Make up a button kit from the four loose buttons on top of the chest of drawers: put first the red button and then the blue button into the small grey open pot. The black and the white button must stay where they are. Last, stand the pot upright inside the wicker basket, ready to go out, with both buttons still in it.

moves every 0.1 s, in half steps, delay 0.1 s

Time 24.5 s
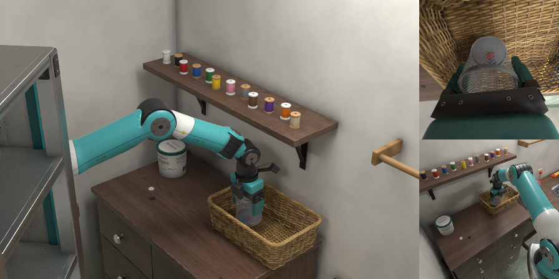C528 R527764628504600504563500423079e460673600

R510538507495500506500
R504524501
R501512499
R500506500
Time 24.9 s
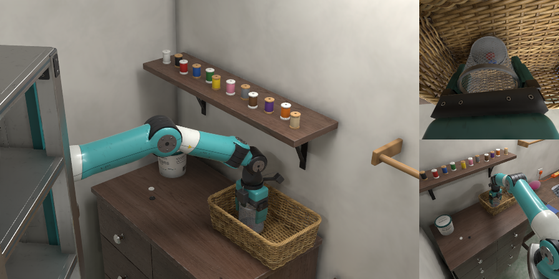C528 R529772629500600500564500423079e464687603

R500504500
hold
R500500500
hold
R500500500500500500515
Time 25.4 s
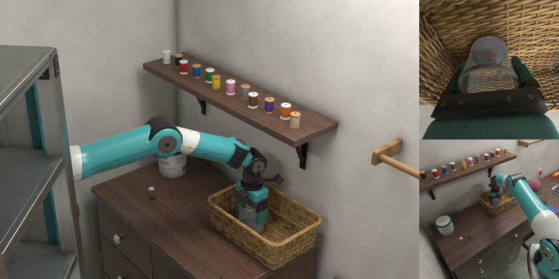C528 R529772629500600500564500423079e464687603

hold
R500502500
hold
R497496500
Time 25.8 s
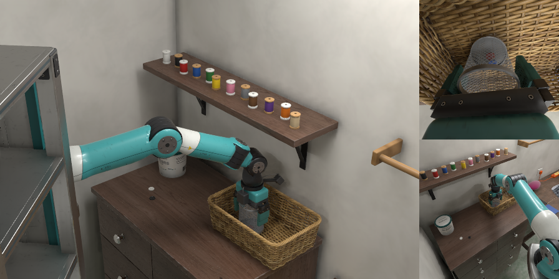C528 R529773629500600500564500423094e464688603

R493480496
R487462491
R475444480
R463432469
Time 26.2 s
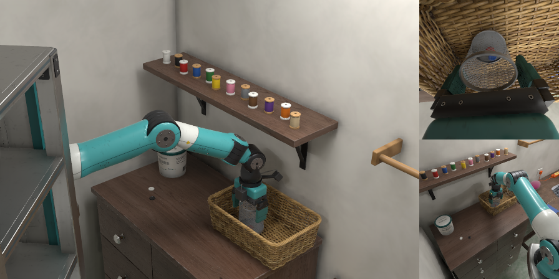C528 R527767628500600500564500423094e463683603

R453430459
R443434453
R439446451
R440456453
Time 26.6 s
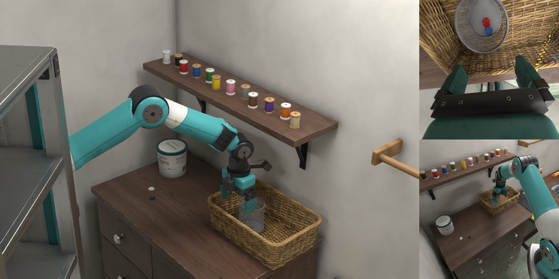C528 R516753619500600500564500423094e456662598

R450470459
R462482470
R481492485
hold
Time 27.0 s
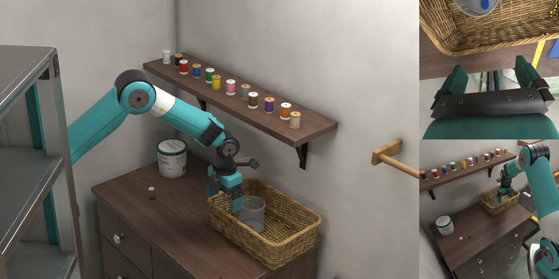C528 R506748612500600500564500423094e449649592

R499500499
hold
R500500500
hold
